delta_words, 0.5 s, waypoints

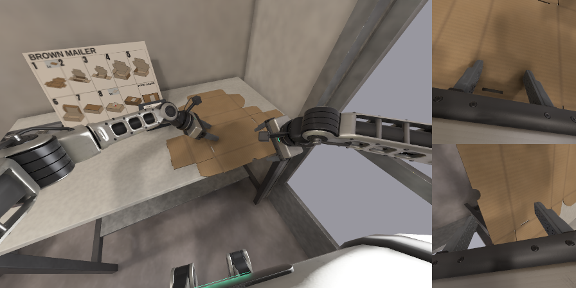R 168 370 335, -23 83 50, -35 -55 76, 99. L -18 413 440, 68 67 29, 40 0 -92, 70. Base. Head -12 48. Camera 1281, 0 74 67, 100 0 0

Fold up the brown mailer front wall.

R right 1 down 7 tipaway 3 cw 1 tipleft 1 open 1 L down 3 tipaway 0 B500500500
